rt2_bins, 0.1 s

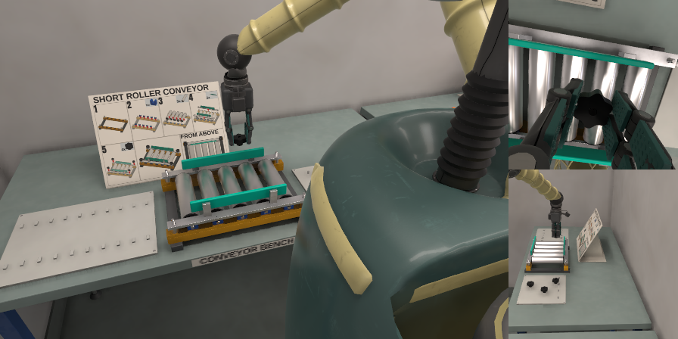R 671 70 198, -1 -1 -100, -15 -99 1, 36. Base. Camera -157 282 659, 79 -24 -56, -31 -95 -2

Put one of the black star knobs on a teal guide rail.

0 136 150 128 128 129 141 196 128 128 128
